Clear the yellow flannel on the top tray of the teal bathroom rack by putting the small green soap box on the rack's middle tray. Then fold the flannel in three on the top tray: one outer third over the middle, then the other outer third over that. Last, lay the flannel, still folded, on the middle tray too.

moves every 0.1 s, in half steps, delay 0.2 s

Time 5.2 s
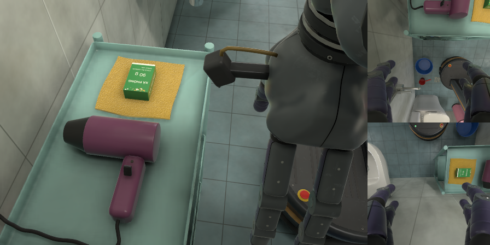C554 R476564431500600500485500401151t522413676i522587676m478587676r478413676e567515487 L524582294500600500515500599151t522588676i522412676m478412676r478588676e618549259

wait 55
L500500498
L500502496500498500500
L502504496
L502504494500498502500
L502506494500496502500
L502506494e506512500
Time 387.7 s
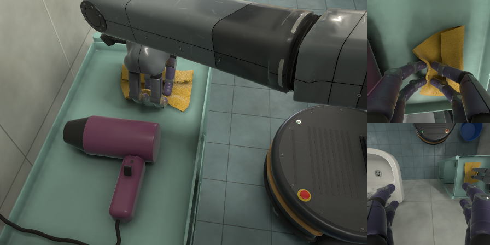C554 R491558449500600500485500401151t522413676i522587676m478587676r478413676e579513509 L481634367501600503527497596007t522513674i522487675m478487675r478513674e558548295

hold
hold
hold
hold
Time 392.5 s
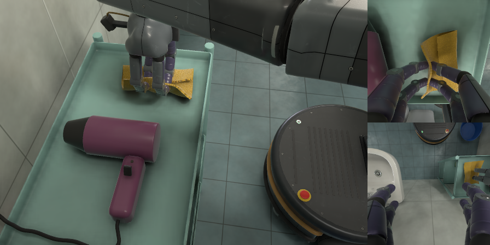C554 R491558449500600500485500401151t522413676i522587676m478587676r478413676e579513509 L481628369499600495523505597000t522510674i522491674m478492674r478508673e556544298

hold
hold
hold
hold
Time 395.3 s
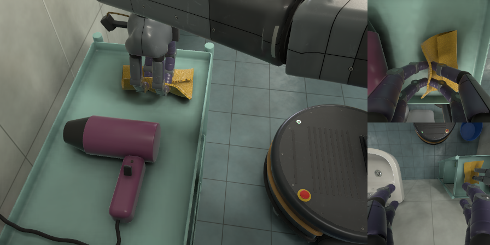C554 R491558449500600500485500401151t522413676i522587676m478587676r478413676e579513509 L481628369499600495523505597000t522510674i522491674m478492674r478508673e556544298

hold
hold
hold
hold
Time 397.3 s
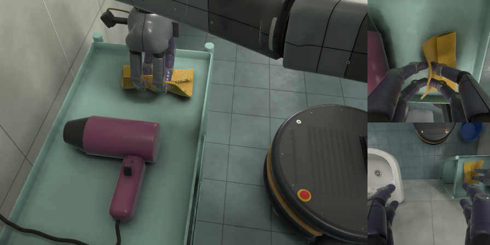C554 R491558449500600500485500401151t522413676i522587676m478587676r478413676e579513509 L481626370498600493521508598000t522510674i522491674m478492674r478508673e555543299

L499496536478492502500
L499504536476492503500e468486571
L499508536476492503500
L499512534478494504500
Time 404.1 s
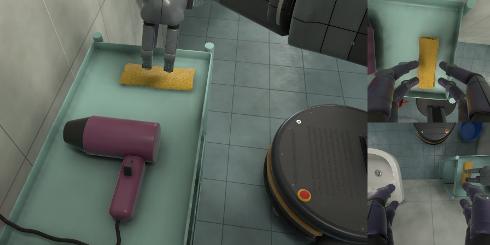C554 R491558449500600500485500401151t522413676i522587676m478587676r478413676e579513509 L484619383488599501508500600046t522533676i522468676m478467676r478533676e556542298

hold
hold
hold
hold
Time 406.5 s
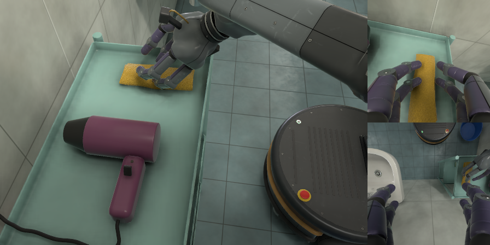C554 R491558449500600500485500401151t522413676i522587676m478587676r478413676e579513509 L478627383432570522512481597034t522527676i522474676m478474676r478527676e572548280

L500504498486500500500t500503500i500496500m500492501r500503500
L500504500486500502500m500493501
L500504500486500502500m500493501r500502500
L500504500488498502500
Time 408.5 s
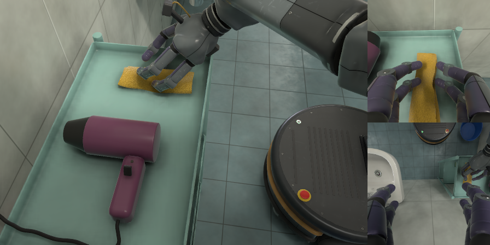C554 R491558449500600500485500401151t522413676i522587676m478587676r478413676e579513509 L478630382429570504512507599026t522524674i522478673m478475674r478522674e564547287

L500502496498500500500t500505503i500493504m500494504r500506504
L500502496t500500501i500501501m500501501r500498501
L498504494498500500500t500490497i500513496m500511497r500487496
L498504494496500500500t500488496i500517494m500515495r500483494
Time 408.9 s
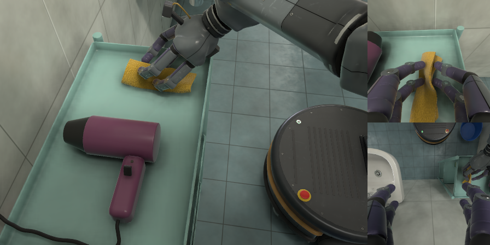C554 R491558449500600500485500401151t522413676i522587676m478587676r478413676e579513509 L478630381429570502512509599023t522523675i522480675m478480674r478520675e564547287

L500502496t500490497i500513495m500514495r500486495
L500502496498500502500i500509497m500512496r500489496
Lt500494499r500489496
hold
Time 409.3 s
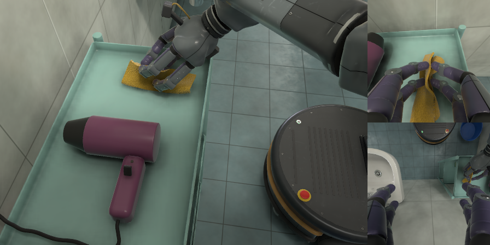C554 R491558449500600500485500401151t522413676i522587676m478587676r478413676e579513509 L478630379429571501512511599002t522513672i522492671m478486673r478512673e564547287

Li500508498m500510497
Lt500496499i500507498m500509498r500490497
Li500506498m500508498r500491497
Lt500497499i500504499m500506499r500493498
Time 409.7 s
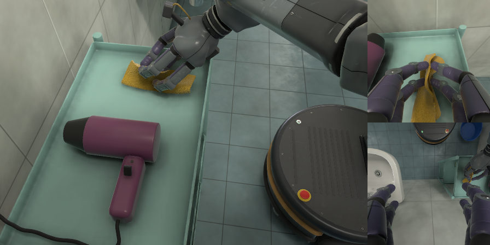C554 R491558449500600500485500401151t522413676i522587676m478587676r478413676e579513509 L478630379428570500512512599002t522512673i522491672m478487673r478512673e564547287

Lt500499500i500501500m500504499r500495499
Lt500500501i500499501m500502500r500498500
Lt500501501i500498501m500500501r500499500
Li500498501r500499500
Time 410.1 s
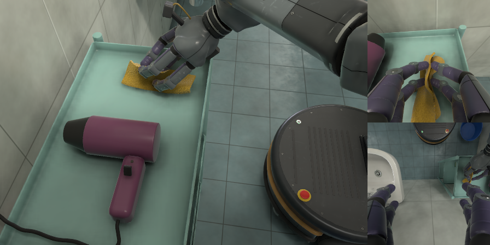C554 R491558449500600500485500401151t522413676i522587676m478587676r478413676e579513509 L478630379428570500512512599003t522513674i522491673m478487674r478513674e565547287

Li500498501m500500501
Lt500501500i500498501m500499501r500499500
Li500498501
Lt500501501r500500501
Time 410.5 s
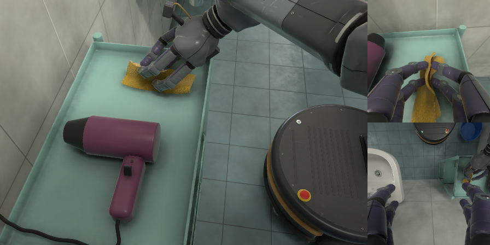C554 R491558449500600500485500401151t522413676i522587676m478587676r478413676e579513509 L478630379429570500512512599005t522514675i522489674m478486674r478514675e565547287

Lm500498501
hold
Lm500499501
hold
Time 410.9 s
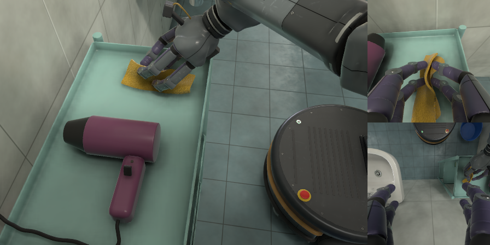C554 R491558449500600500485500401151t522413676i522587676m478587676r478413676e579513509 L478630379429570500512512599008t522515676i522488675m478486675r478514675e565547287

hold
hold
hold
hold
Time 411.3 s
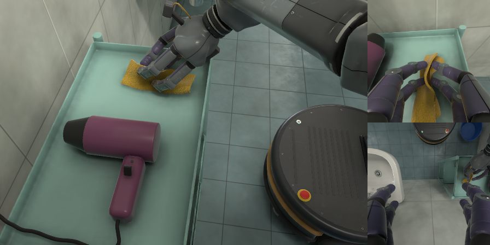C554 R491558449500600500485500401151t522413676i522587676m478587676r478413676e579513509 L478630379429570500512512599008t522515676i522488675m478485675r478513676e565547287

hold
hold
hold
hold
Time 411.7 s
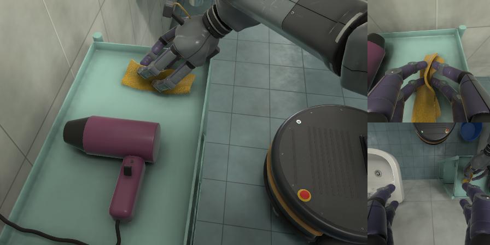C554 R491558449500600500485500401151t522413676i522587676m478587676r478413676e579513509 L478630379429570500512512599008t522515676i522488675m478485675r478513676e565547287

hold
hold
hold
hold
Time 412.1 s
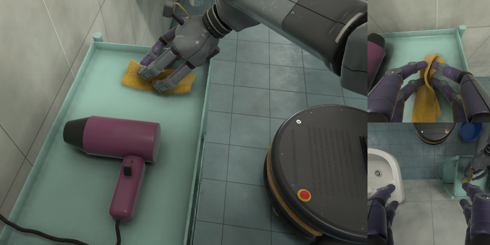C554 R491558449500600500485500401151t522413676i522587676m478587676r478413676e579513509 L478630379429570500512512599008t522515676i522488675m478485675r478513676e565547287

hold
Lm500501500r500499499
Lt500496499i500505499m500505499r500494498
L498502500t500493497i500509497m500510497r500490496
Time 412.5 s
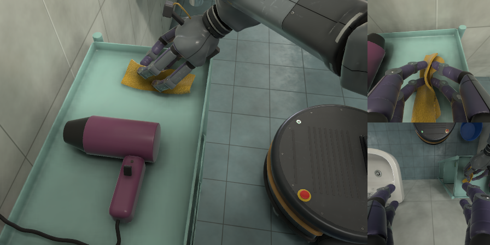C554 R491558449500600500485500401151t522413676i522587676m478587676r478413676e579513509 L478630379429570500512512599008t522515676i522488675m478485675r478514676e565547287

Lt500493497i500510496m500510497r500489496
Lt500494498i500509497m500511497r500489496
L500498500t500490496i500514494m500516494r500483493
L500492500
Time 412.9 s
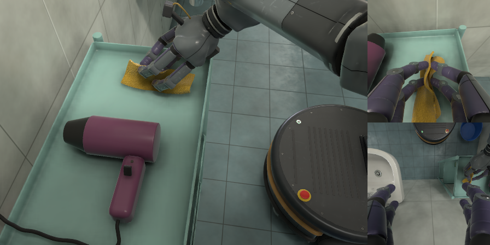C554 R491558449500600500485500401151t522413676i522587676m478587676r478413676e579513509 L478630379429570500512512599002t522512675i522491674m478487675r478512675e564547287

L498486500t500489495i500515493m500517493r500482492
L498480500500500500500t500493497i500510496m500512495r500487495e500484498
L500472500t500496499i500505499m500507498r500493498e502482494
L502466500
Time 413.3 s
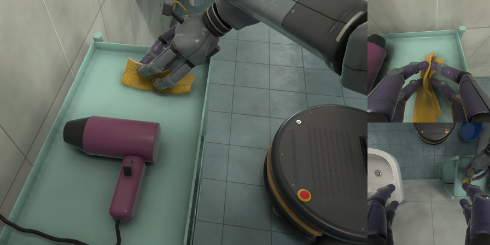C554 R491558449500600500485500401151t522413676i522587676m478587676r478413676e579513509 L478628379429570500512512599001t522512675i522491674m478487675r478512675e565547287

L504464500i500505498r500492497
L504464500i500506497m500508497r500491497
L504468500t500495498
L506472500
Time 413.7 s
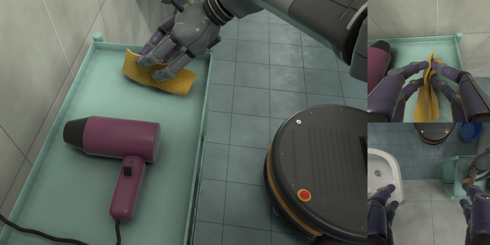C554 R491558449500600500485500401151t522413676i522587676m478587676r478413676e579513509 L478622379429570500512512599002t522512676i522491675m478487676r478512676e566544285

L506484500
hold
hold
hold
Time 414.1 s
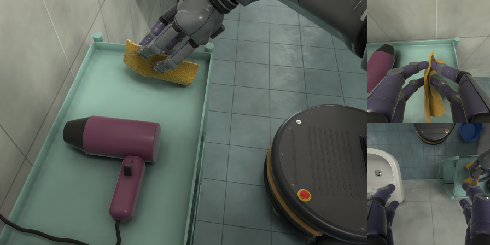C554 R491558449500600500485500401151t522413676i522587676m478587676r478413676e579513509 L479616379429570501512512599002t522512676i522491675m478487676r478512676e567542284

hold
hold
hold
hold
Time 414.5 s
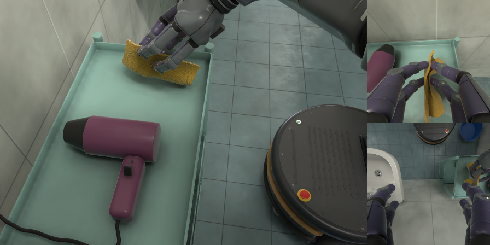C554 R491558449500600500485500401151t522413676i522587676m478587676r478413676e579513509 L479616379429570500512512599002t522512676i522491675m478487676r478512676e567542284

hold
L500498500
hold
hold
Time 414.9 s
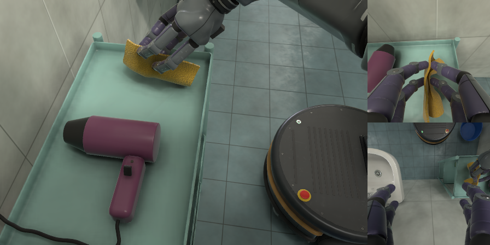C554 R491558449500600500485500401151t522413676i522587676m478587676r478413676e579513509 L479616379429570500512512599002t522512676i522491675m478487676r478512676e567542284

hold
hold
hold
hold
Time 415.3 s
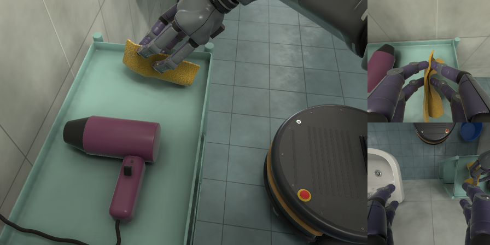C554 R491558449500600500485500401151t522413676i522587676m478587676r478413676e579513509 L479616379429570500512512599002t522512676i522491675m478487676r478512676e567542284

hold
hold
hold
hold
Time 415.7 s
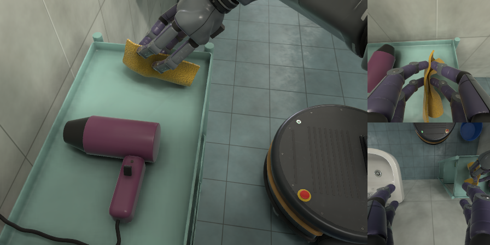C554 R491558449500600500485500401151t522413676i522587676m478587676r478413676e579513509 L479616379429570500512512599002t522512675i522491675m478487676r478512676e567542284

hold
hold
hold
hold
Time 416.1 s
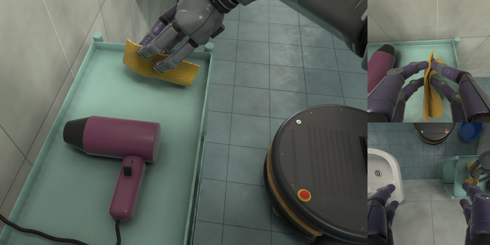C554 R491558449500600500485500401151t522413676i522587676m478587676r478413676e579513509 L479616379429570500512512599002t522512675i522491675m478487676r478512676e567542284

hold
hold
hold
hold
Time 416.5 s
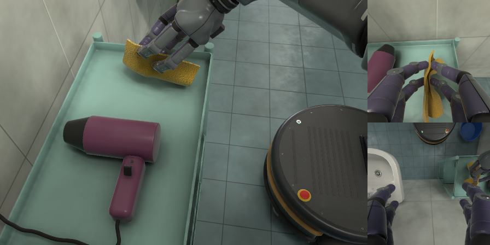C554 R491558449500600500485500401151t522413676i522587676m478587676r478413676e579513509 L479616379429570500512512599002t522512675i522491675m478487676r478512676e567542284

hold
hold
hold
L518492498500498498500
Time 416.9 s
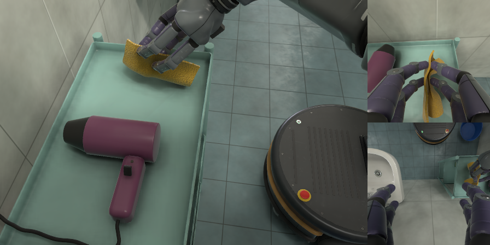C554 R491558449500600500485500401151t522413676i522587676m478587676r478413676e579513509 L479616379429570500512512599002t522512675i522491675m478487676r478512676e567542284

L536484495
L548478491500496498500
L556476491500496496500
L562476491498496494500t500495498i500507497m500509497r500490496
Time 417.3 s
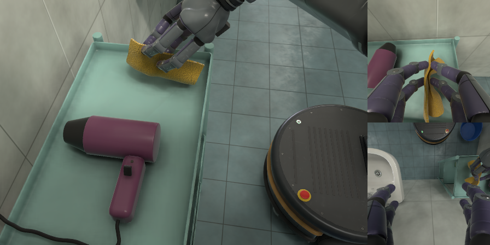C554 R491559449500600500485500401151t522413676i522587676m478587676r478413676e579513509 L483614378429571500512512599002t522512675i522491675m478487676r478512676e569542283

L566478491498494492500t500493497i500509496m500511496r500488495
L568482491500492490500t500492497i500511496m500513495r500487495e520488484
L570488488502490490500t500491496i500513495m500515494r500485494e520488484
L572494488500490488500t500490496i500514494m500517493r500483493
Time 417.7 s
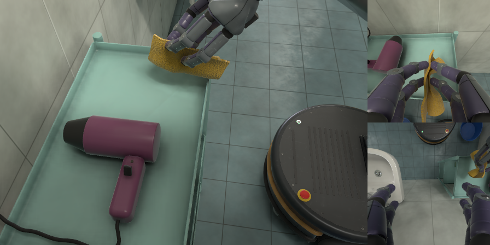C554 R491558449500600500485500401151t522413676i522587676m478587676r478413676e579513509 L496609376432573497509512599002t522512675i522491675m478487676r478512676e573540278

L572498488500490484500t500488495i500516493m500519492r500481492
L570500488502490482500
L570500488502490484500
L570500488502490484500
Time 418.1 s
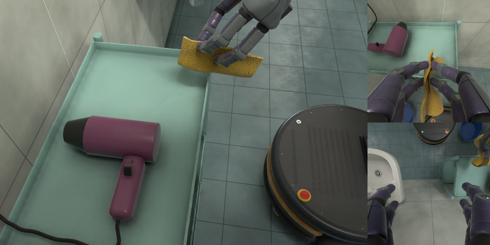C554 R491558449500600500485500401151t522413676i522587676m478587676r478413676e579513509 L512608373439579494503510599001t522511675i522491675m478487676r478511676e577539275

L568500489502490484500
L560500489502490486500
L552500491500492488500
L542502493500494488500
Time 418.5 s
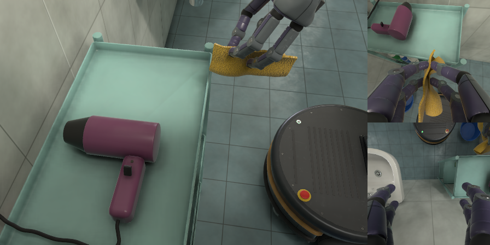C554 R491558449500600500485500401151t522413676i522587676m478587676r478413676e579513509 L527608370449585491497509600001t522511675i522491675m478487676r478511676e581539273

L532502495500494490500t500490496i500514494m500516493r500484493
L518500498t500491496i500512495m500514494r500486494
Lt500495498i500506498m500509497r500492497
hold
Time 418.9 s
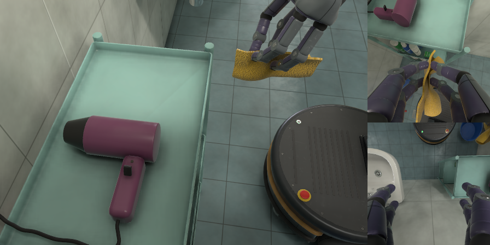C554 R491558449500600500485500401151t522413676i522587676m478587676r478413676e579513509 L537608368456589489493509599001t522511675i522491675m478487676r478511676e583540271

Li500507497
hold
hold
hold
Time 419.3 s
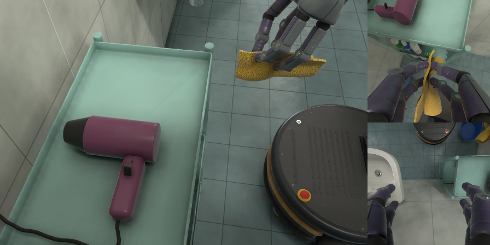C554 R491558449500600500485500401151t522413676i522587676m478587676r478413676e579513509 L538608368457589489492509599001t522512676i522491675m478486676r478511676e583540271

R500502500e500506500 L500502500e502496498
R500512500e500514500 L500512500e502506498
R500524500e500524500 L500524500e502522498
R500534500e500532500 L500534500e502532500
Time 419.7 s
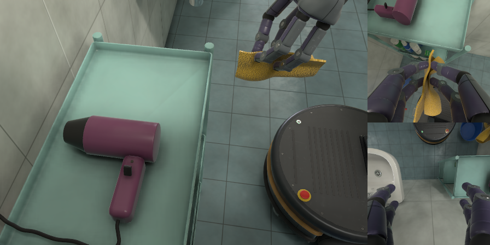C554 R491559449500600500485500401151t522413676i522587676m478587676r478413676e579513509 L538608368457589489492509599001t522512676i522491675m478486676r478511676e583539271

R500544500e500540502 L500544500e500538500
R500548500e500542502 L500546500e500540500
R500542500e500540500 L502542500e502540500
R500540500e500542500 L500542500e502542500
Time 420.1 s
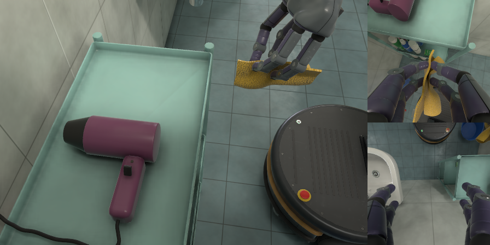C554 R491566449500600500485500401151t522413676i522587676m478587676r478413676e579520510 L538616368457589489492509599001t522512676i522491675m478486676r478511676e583546271

R502540500e500542500 L500542500e502542500
R502542500e500542500 L500540500e502542500
R500542500e500542500 L500540502e502544500
R500542500e500542500 L500542502e500544500
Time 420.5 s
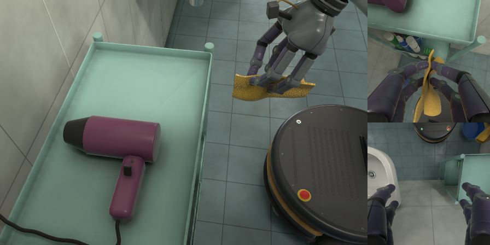C554 R491576449500600500485500401151t522413676i522587676m478587676r478413676e579529510 L538626368457589489492509599001t522512676i522491675m478486676r478511676e583555271

R500542500e500542500 L500542500e502542500
R500540500e500542500 L500540500e502542498
R500540500e500542500 L502540500e502540498
R500542500e500542500 L502542500e502540500
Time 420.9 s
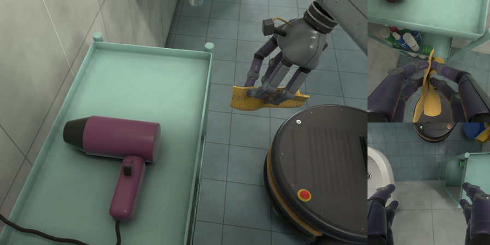C554 R491585449500600500485500401151t522413676i522587676m478587676r478413676e579538510 L538635368457589489492509599001t522512676i522491675m478486676r478511676e583564271

R500542500e500542500 L500542500e502542500
R500540500e500542500 L500542500e502542500
R500540500e500542500 L500540500e502542500
R502538500e500540500 L500538500e502542500
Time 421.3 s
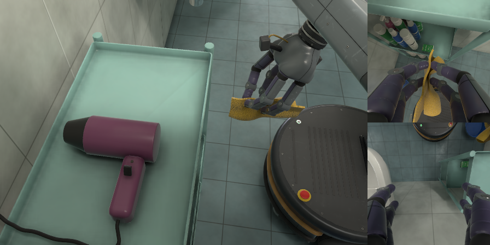C554 R491594449500600500485500401151t522413676i522587676m478587676r478413676e579548510 L538644368457589489492509599001t522512676i522491675m478486676r478511676e583574271

R500530500e500536498 L500530500e502538498
R500518500e500526498 L500520500e502528498
R500508500
hold
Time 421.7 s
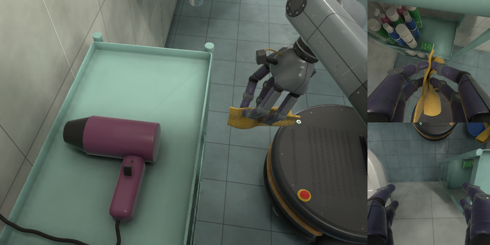C554 R491602449500600500485500401151t522413676i522587676m478587676r478413676e579556510 L538652368457589489492509599001t522512676i522491675m478486676r478511676e583582271

hold
hold
hold
hold
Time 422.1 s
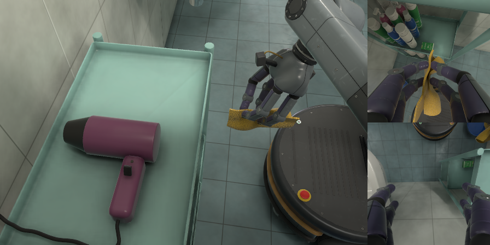C554 R491603449500600500485500401151t522413676i522587676m478587676r478413676e579558509 L538653368457589489492509599001t522512676i522491675m478486676r478511676e583584271

R502500500
hold
hold
hold
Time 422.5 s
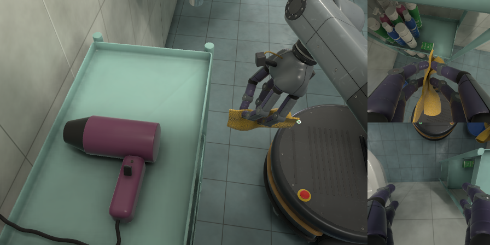C554 R491603449500600500485500401151t522413676i522587676m478587676r478413676e579558509 L538653368457589489492509599001t522512676i522491675m478486676r478511676e583584271

L502522502500504504500
L502544502500508506500
L500562502500510508500i500508497m500511496r500490496
L500574504500514510500t500492497i500510496m500513495r500488495
